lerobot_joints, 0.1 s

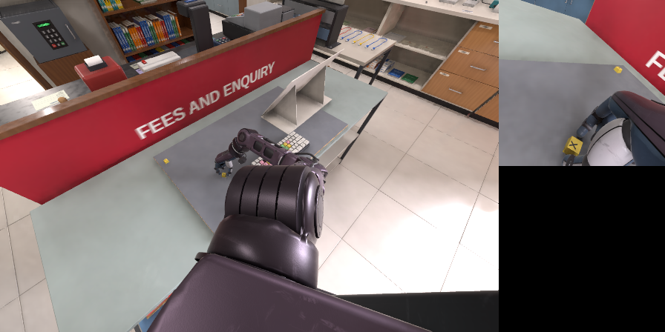R joints -23 40 30 80 83 -63 -45, 303 -445 28, -4 26 -96, 99 16 0, 14, tips 13 21 105, 12 58 105, 6 37 62, -9 34 56, -18 33 50. Torso joints 714. Base. Head -72 54. Camera 71 -73 675, 18 -55 -81, -95 -30 0
{"j1.pos": -22.7, "j2.pos": 40.4, "j3.pos": 30.1, "j4.pos": 80.3, "j5.pos": 82.9, "j6.pos": -63.0, "j7.pos": -45.0, "grip.pos": 18, "thumb_x.pos": 12.7, "thumb_y.pos": 20.6, "thumb_z.pos": 104.6, "index_x.pos": 12.5, "index_y.pos": 57.9, "index_z.pos": 105.1, "middle_x.pos": 5.5, "middle_y.pos": 36.9, "middle_z.pos": 62.0, "ring_x.pos": -8.6, "ring_y.pos": 33.6, "ring_z.pos": 55.6, "little_x.pos": -18.3, "little_y.pos": 33.2, "little_z.pos": 49.7, "t1.pos": 714.1, "forward.pos": 0.0, "left.pos": 0.0, "turn_left.pos": 0.0, "pan.pos": -72.4, "tilt.pos": 54.3}

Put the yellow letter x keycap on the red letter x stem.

{"j1.pos": -22.7, "j2.pos": 40.4, "j3.pos": 29.9, "j4.pos": 80.3, "j5.pos": 82.8, "j6.pos": -62.9, "j7.pos": -45.5, "grip.pos": 17, "thumb_x.pos": 12.8, "thumb_y.pos": 20.3, "thumb_z.pos": 104.6, "index_x.pos": 12.3, "index_y.pos": 57.7, "index_z.pos": 105.0, "middle_x.pos": 5.7, "middle_y.pos": 37.0, "middle_z.pos": 61.3, "ring_x.pos": -8.6, "ring_y.pos": 33.5, "ring_z.pos": 55.6, "little_x.pos": -18.1, "little_y.pos": 33.2, "little_z.pos": 49.7, "t1.pos": 714.1, "forward.pos": 0.0, "left.pos": -0.1, "turn_left.pos": 0.0, "pan.pos": -72.4, "tilt.pos": 54.4}
